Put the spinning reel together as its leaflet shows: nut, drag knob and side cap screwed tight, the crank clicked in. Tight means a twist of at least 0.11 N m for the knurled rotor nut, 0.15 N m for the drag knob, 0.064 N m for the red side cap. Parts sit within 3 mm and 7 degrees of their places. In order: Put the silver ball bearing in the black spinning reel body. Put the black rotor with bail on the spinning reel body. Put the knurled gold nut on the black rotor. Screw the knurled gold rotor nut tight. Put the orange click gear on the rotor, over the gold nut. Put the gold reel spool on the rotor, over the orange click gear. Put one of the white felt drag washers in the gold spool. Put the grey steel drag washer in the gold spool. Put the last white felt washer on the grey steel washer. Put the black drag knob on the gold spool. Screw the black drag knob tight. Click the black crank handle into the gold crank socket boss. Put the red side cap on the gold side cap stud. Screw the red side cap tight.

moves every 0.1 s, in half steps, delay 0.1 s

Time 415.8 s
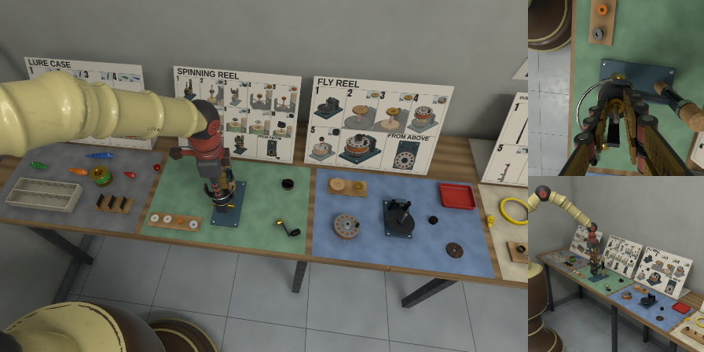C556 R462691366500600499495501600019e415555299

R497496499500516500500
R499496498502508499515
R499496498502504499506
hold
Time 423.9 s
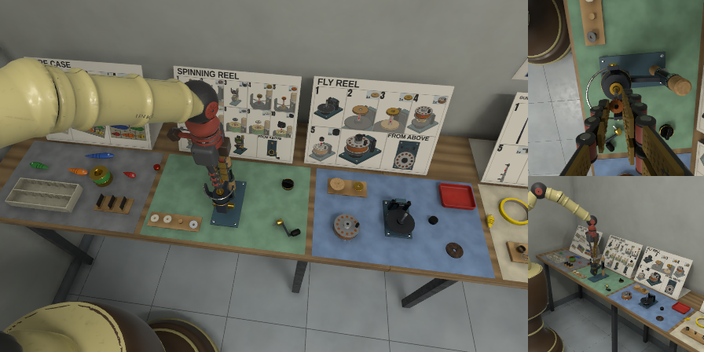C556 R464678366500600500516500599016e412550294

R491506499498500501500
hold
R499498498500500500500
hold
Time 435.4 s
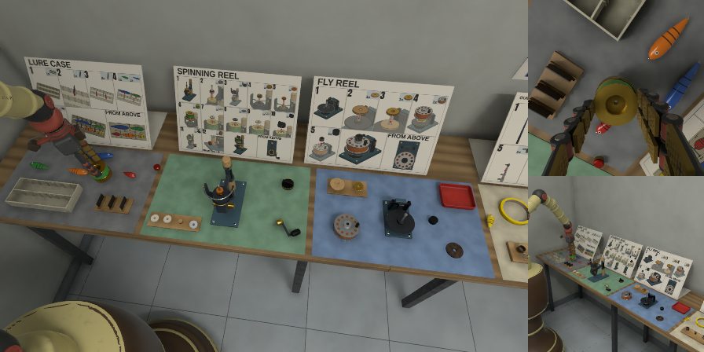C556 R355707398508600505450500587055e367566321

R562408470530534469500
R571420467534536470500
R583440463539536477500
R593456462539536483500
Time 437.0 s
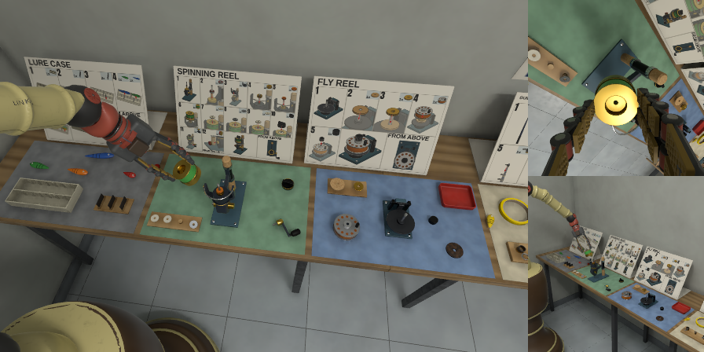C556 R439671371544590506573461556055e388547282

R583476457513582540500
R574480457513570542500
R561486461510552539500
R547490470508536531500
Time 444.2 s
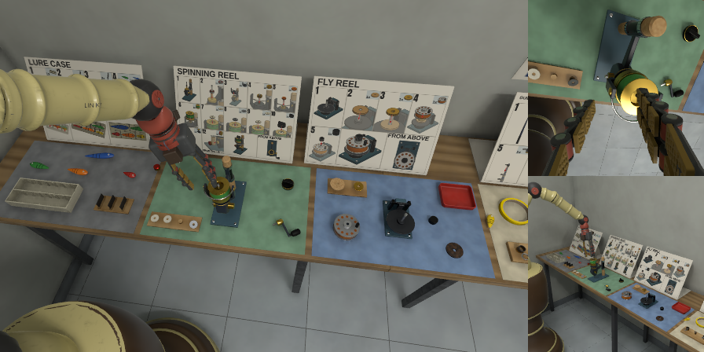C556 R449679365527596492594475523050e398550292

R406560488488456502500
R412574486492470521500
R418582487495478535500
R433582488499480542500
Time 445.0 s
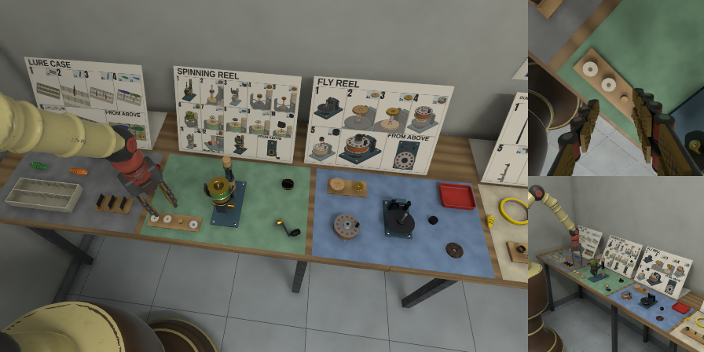C556 R418708361506600497574497567044e395556300

R495520497504498507500
hold
hold
hold
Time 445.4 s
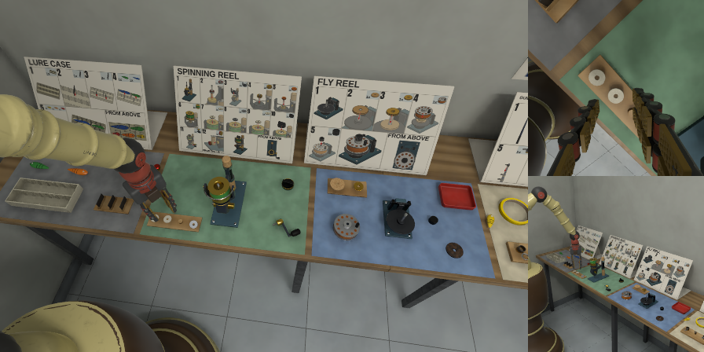C556 R416714360500600500572500570044e398558302

hold
R499504498500500500492
R499514498
R499526498
R499534498
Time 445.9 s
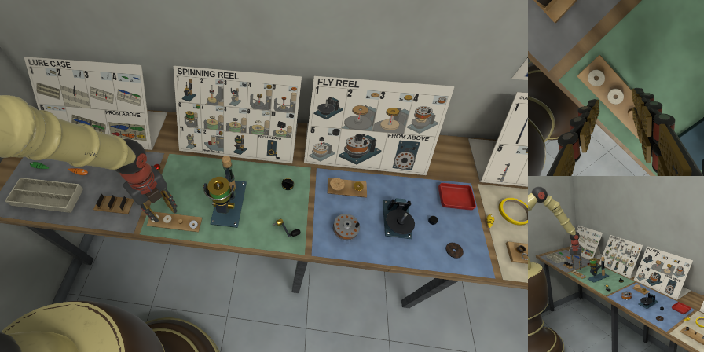C556 R416715360500600500572500569044e398559303

R499534496
R499530496
R499520498
R499510498
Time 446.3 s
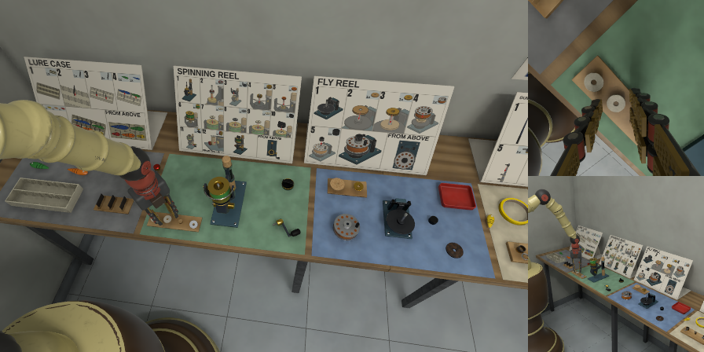C556 R416723360500600499572501569036e400564308

R499502498
hold
R499498496500500500479
hold
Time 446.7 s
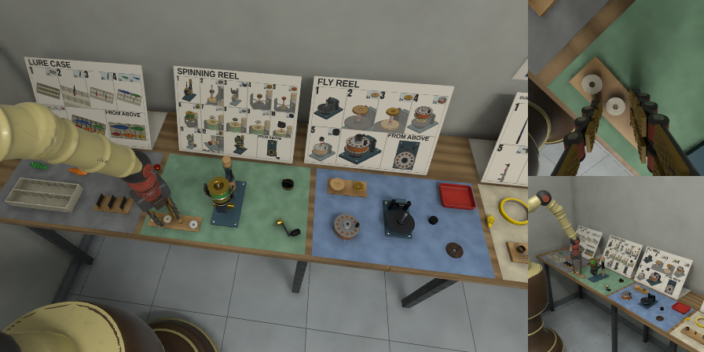C556 R416725360500600500572500569036e400565309

R499496498
hold
hold
hold
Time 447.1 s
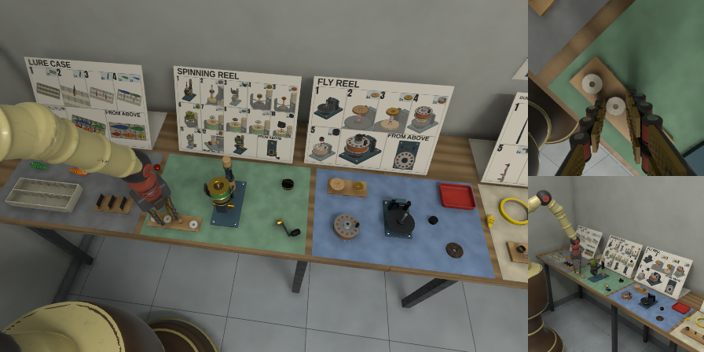C556 R416725360500600500572501569024e400565309

hold
hold
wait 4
R499488498
R501478497
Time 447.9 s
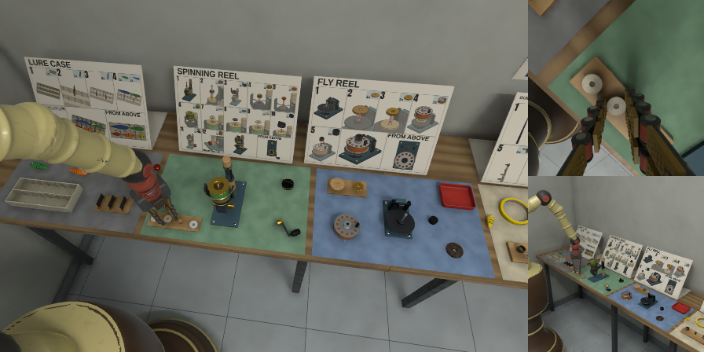C556 R416725360500600500572501569023e400565309

R508460498502502506500
R516444497503506516500
R532426500508508525500
R546416498512512532500
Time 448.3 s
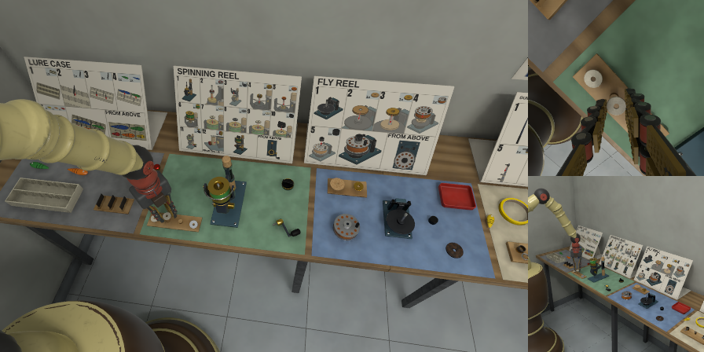C556 R418717360495600501573503568023e401561304

R556406497523514532500
R562400497531516530500
R566396496536518520500
R568396497533516510500
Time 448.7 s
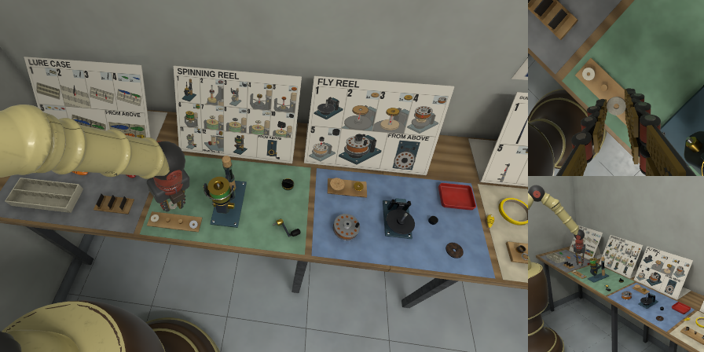C556 R429699360474595518578510562023e407554290

R573404499520514498500
R583418505503510491500
R589446509482508483500
R588470512465510478500e516504537
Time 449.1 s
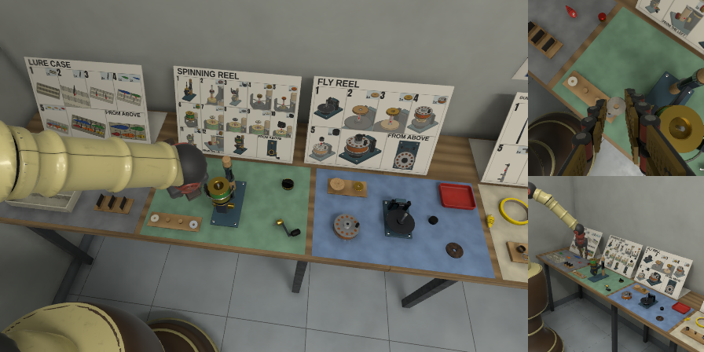C556 R445679360476590535584502555023e406549278

R576488513456510474500
R560496510456510474500
R540500506467510477500
R521502501480508483500
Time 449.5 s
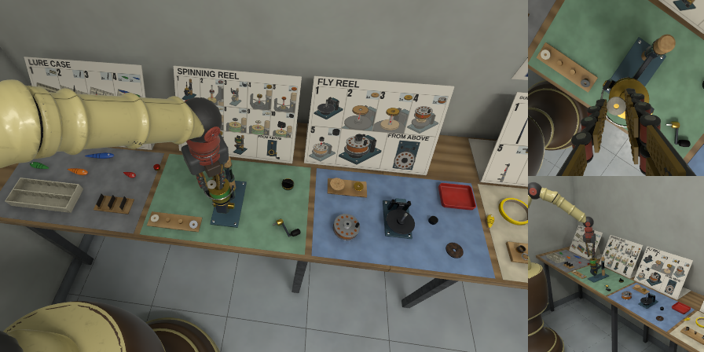C556 R461676363491599509587503549023e410550287

R508498498491504490500
R501496497
R499498498499500498500
hold
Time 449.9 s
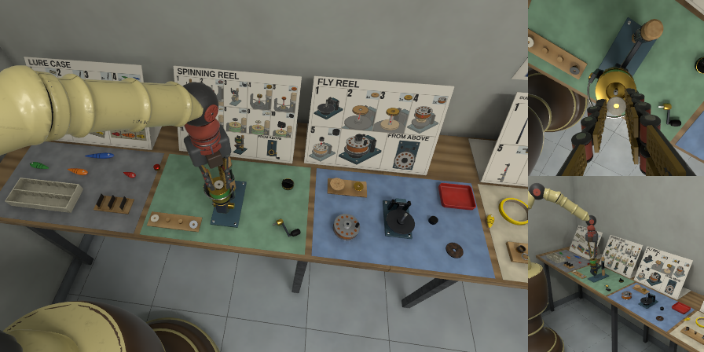C556 R464677364499600500589500545023e411551291

R498498501
R494500506
R490506509
R491510511
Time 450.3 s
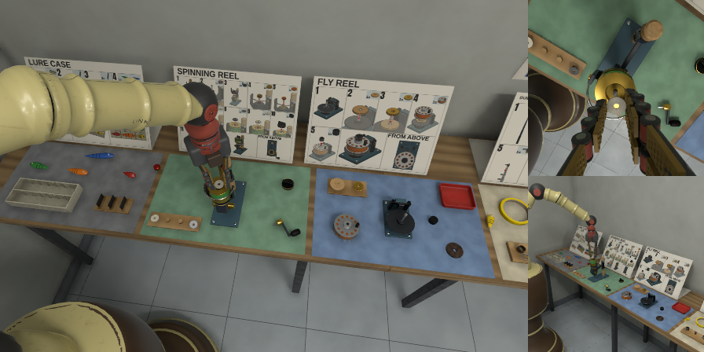C556 R463677364500600500589500545023e411552292

R492510509
R495504504500500500500
hold
hold
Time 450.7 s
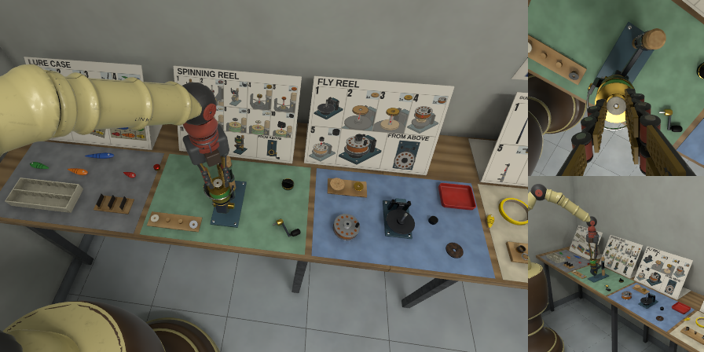C556 R462680367500600500589500545023e411553294

hold
hold
R499498498
R499500496
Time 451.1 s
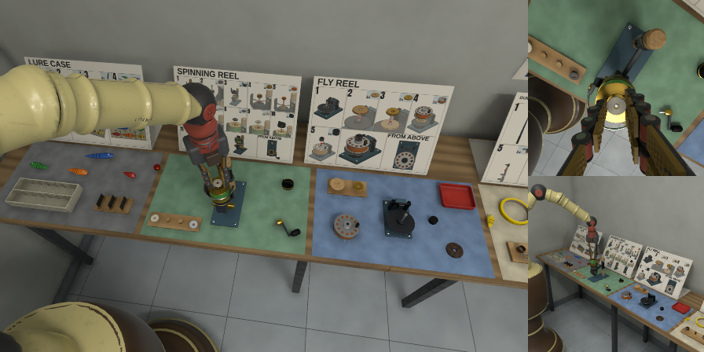C556 R462680366500600500589500545023e411553294

R499502496
R499502496
R499500496
R499502496
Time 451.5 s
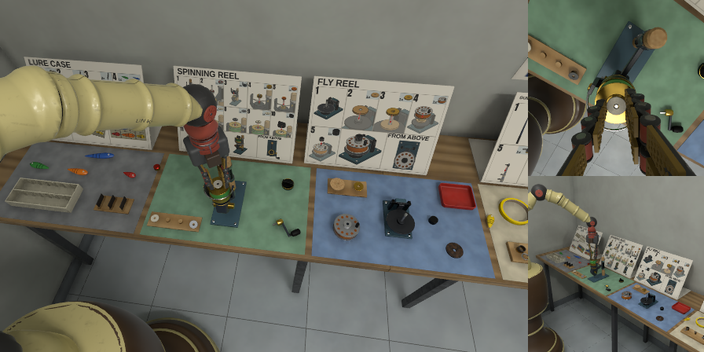C556 R462681366500600500589501545023e411553294

hold
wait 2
R499496498500500500515
R499496498500500500508
hold
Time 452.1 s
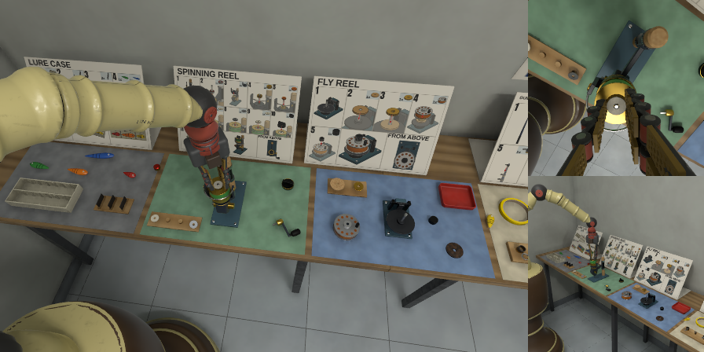C556 R462681366500600500589501545023e412553294

hold
hold
hold
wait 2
R497490497
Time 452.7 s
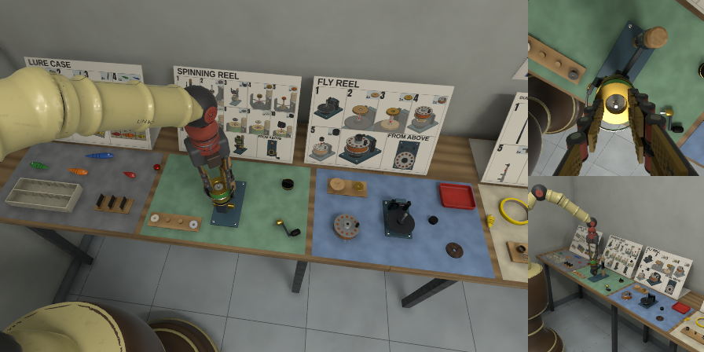C556 R462681366500600499589501545031e412554294

R492484494501502496513
R480480492501504489500
R466480486501506485500
R444486476507508481500
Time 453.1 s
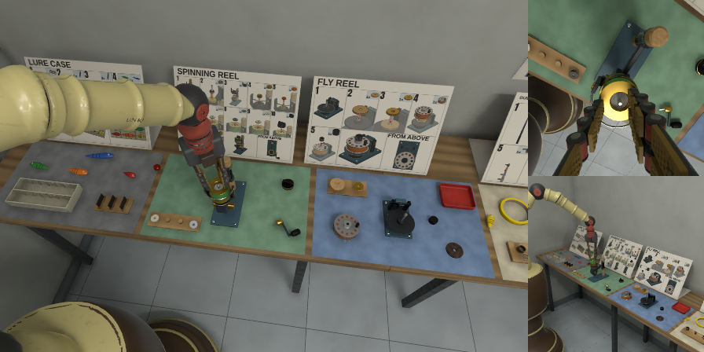C556 R460679365504600500590496544032e409552292

R429498468513508481500
R423520464515506489500
R428542466515504500500
R444568476509504510500
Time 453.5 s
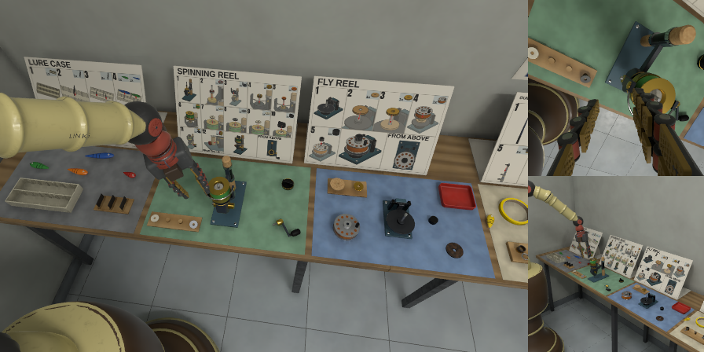C556 R446681359515599508591483538044e397547281

R462586485500502515500
R478600490491502518500
R488604495487502517500
R495590497488500514500
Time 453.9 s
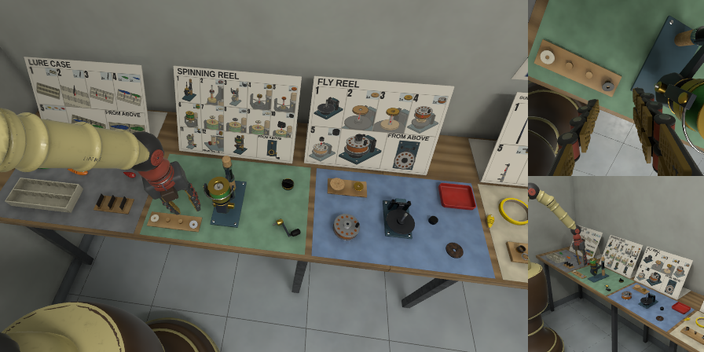C556 R438700356506600506593493536044e400551287

R496568495490500509500
R496540495
R497520497
hold
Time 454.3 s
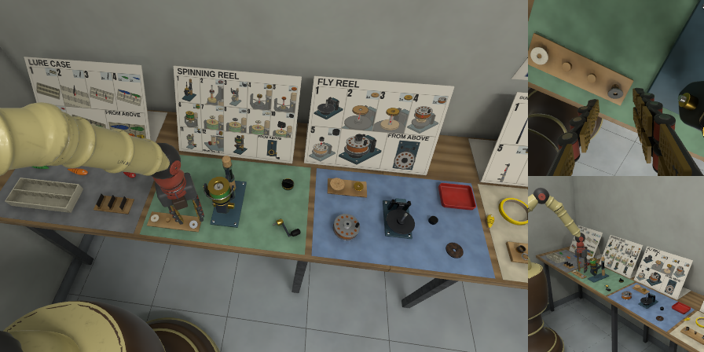C556 R438713356500600500593500536044e407560299

hold
hold
R497508499500500500487
R497520499
R497536499500502500500
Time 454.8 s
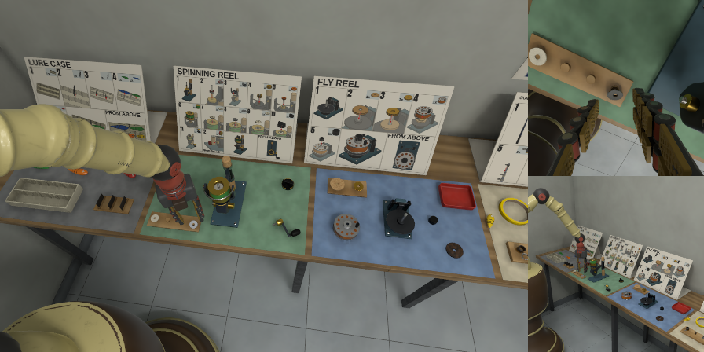C556 R438715356500600500593500536044e408561300

R499542498
R499536498
R499522498
R497508499
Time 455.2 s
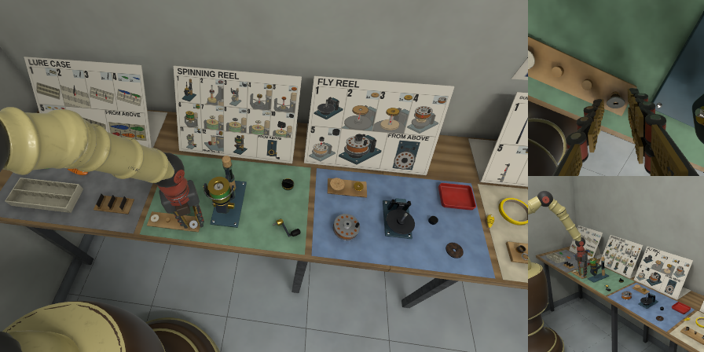C556 R438723356500600499593500535031e410565305

R497500497
hold
hold
R499498498
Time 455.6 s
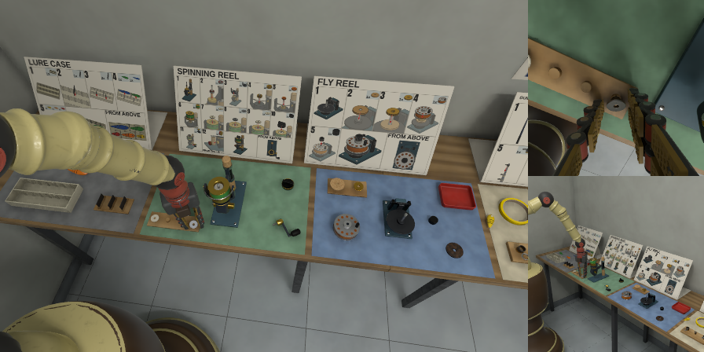C556 R437725356500600500593500535031e411566306

R499500498
R499502498
R499502498
R499504498
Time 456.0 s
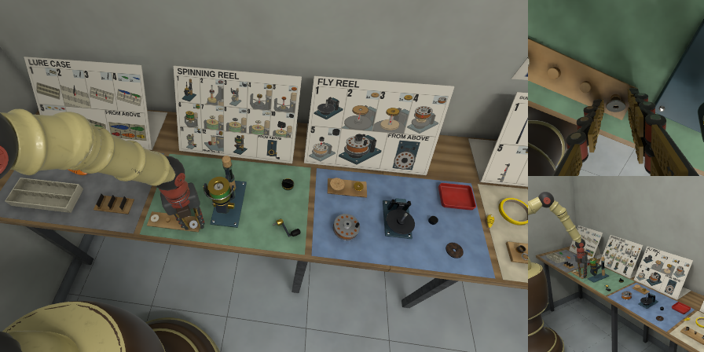C556 R438725356500600500594500535031e411567306

R499504498
R497504499
R499496498
hold
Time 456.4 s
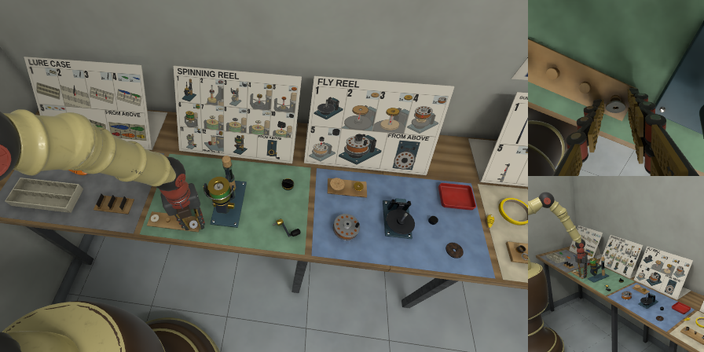C556 R438726356500600500593500535031e411567306

hold
hold
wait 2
R497492499
R497490499
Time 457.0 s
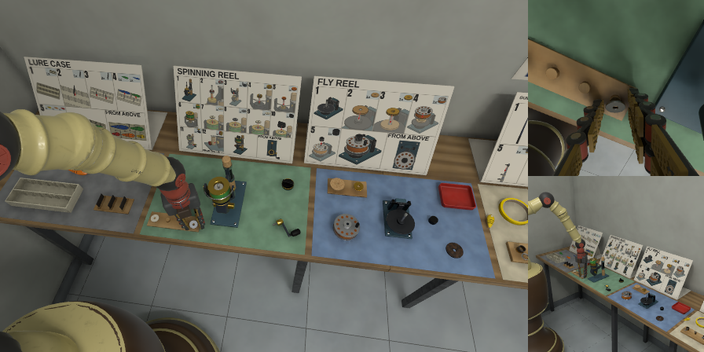C556 R438726356500600500594500535031e411567306

R497490499
R499494498501500502490
R499496498
R499498498500500500500
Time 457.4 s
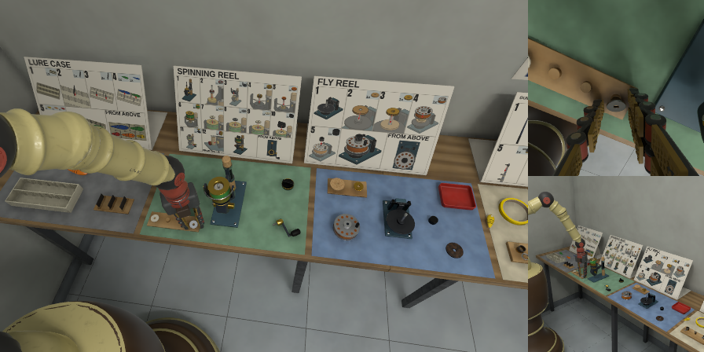C556 R437725356500600500593500535031e411566306

hold
hold
hold
hold
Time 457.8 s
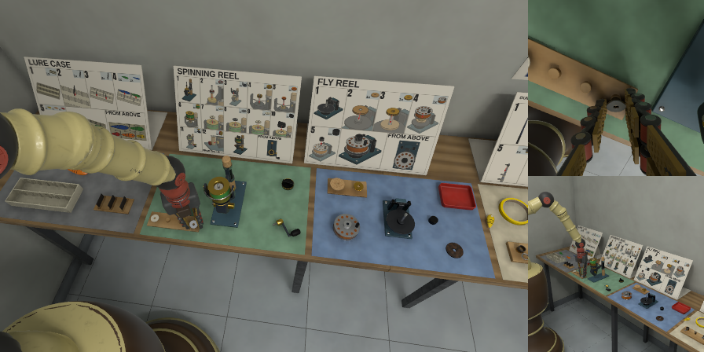C556 R437725356500600500593500535024e411567306

hold
R499492498
R499488498
R497486503
R496486506
R494492508
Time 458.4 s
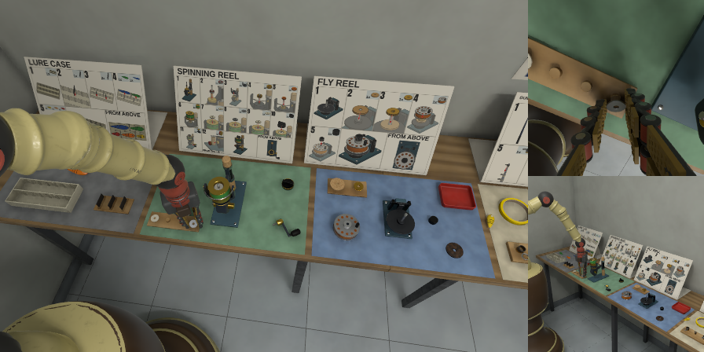C556 R437724356500600500593500535024e410566305

R496498508
R497502503
R498502501
R497504499
